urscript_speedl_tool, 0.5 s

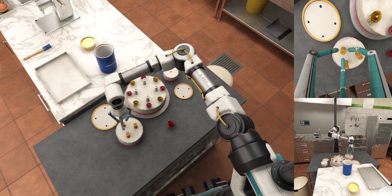R -173 1150 529, 0 100 0, 96 0 -29, 37, tips 0 -24 200, 22 13 199, -22 13 199. Base. Camera 1258, -3 86 51, 100 3 0

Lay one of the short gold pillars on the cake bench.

speedl(in_tool([0.000, -0.001, 0.028, -0.01, 0.00, 0.00]), a=5)
rq_move(238)
set_thumb([0.000, 0.016, -0.002])
set_index([-0.019, -0.010, 0.000])
set_middle([0.018, -0.010, 0.000])
set_base([0.000, 0.000, 0.000])
